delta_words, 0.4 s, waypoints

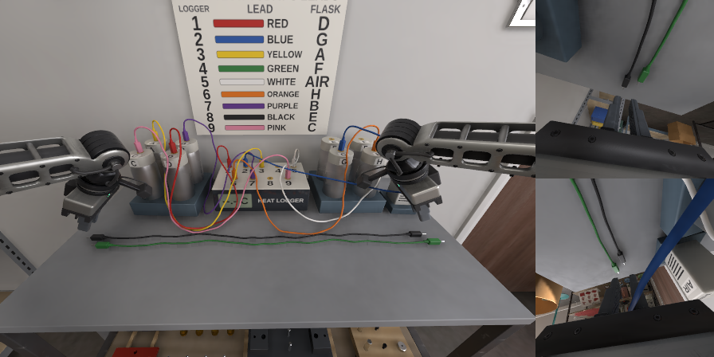R 353 310 360, 54 84 3, 5 -6 100, 18. L -412 328 345, -54 84 1, 8 6 -100, 16. Base. Head -3 31. Camera 1192, 0 52 85, 100 0 0

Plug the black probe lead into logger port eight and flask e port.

R right 9 down 36 away 3 tipnear 3 ccw 4 tipright 7 close 1 L down 18 away 6 tipnear 3 cw 4 tipleft 7 B500500500 E501500
